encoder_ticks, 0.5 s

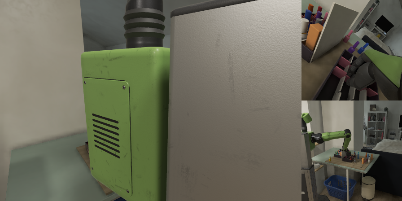R joints -54 111 112 -33 120, 442 -435 872, 7 -5 -100, 97 -24 8, 0, tips 15 38 125, 24 53 125, 6 53 126, -11 42 59. Torso joints 706. Base. Camera -127 218 1310, 59 -78 -22, -80 -60 0
1438,3305,3320,1672,3415,0,15,38,125,24,53,125,6,53,126,-11,42,59,706,0,0,2048

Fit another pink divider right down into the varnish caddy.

1436,3308,3318,1673,3419,0,15,43,123,23,52,125,6,51,124,-11,42,58,704,0,0,2048
